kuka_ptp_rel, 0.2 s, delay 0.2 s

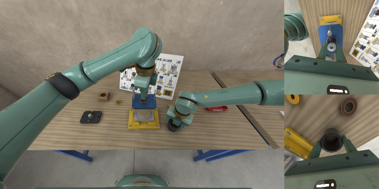R joints 98 42 -118 119 -128 77 -91, 396 -180 37, 0 0 -100, -50 -87 0, 65. L joints 87 7 -67 94 137 -146 -147, 451 -10 227, 0 0 -100, 95 -31 0, 27. Torso joints 292. Base. Head 0 48. Camera 163 0 545, 67 0 -74, 0 -100 0

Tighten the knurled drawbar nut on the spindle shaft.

R: GRIP(55.3)
L: PTP_REL {A1 2.74, A2 1.01, A3 -3.31, A4 0.28, A5 -2.13, A6 6.30, A7 12.67}
L: GRIP(36.8)
